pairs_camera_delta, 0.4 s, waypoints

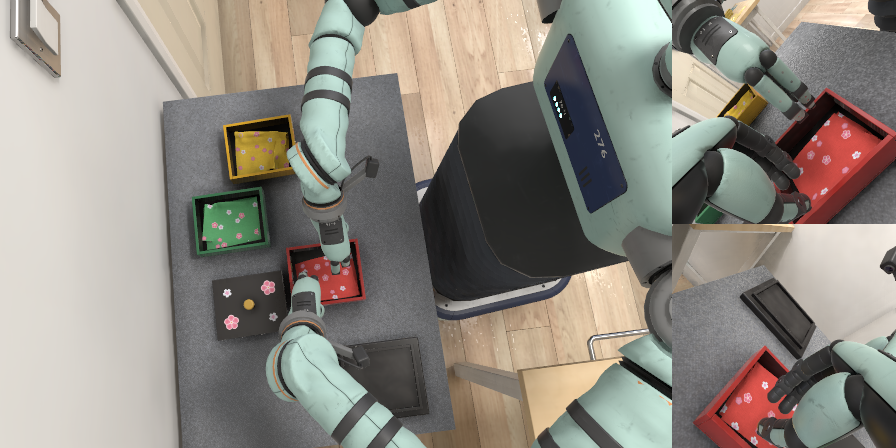R 4 44 857, 2 21 98, 13 97 -21, 14, tips 12 26 104, 18 52 106, 4 52 105. L -38 123 840, 2 21 98, 13 97 -21, 14, tips 12 -26 105, 18 -53 106, 4 -53 106. Base. Camera 918, -2 -21 -98

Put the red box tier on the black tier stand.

R: position x=-24 y=-15 z=+6 rotation rx=-0.4 ry=+0.1 rz=-0.1 grip=+1 thumb thumb_x=+0 thumb_y=+0 thumb_z=+0 index index_x=+0 index_y=-1 index_z=+0 middle middle_x=+0 middle_y=+1 middle_z=+0 | L: position x=+21 y=+6 z=+0 rotation rx=+0.1 ry=-0.3 rz=+0.4 grip=+1 thumb thumb_x=+0 thumb_y=+0 thumb_z=+0 index index_x=+0 index_y=+0 index_z=+0 middle middle_x=+0 middle_y=+0 middle_z=+0 | base forward=+0 left=+0 turn_left=+0.0
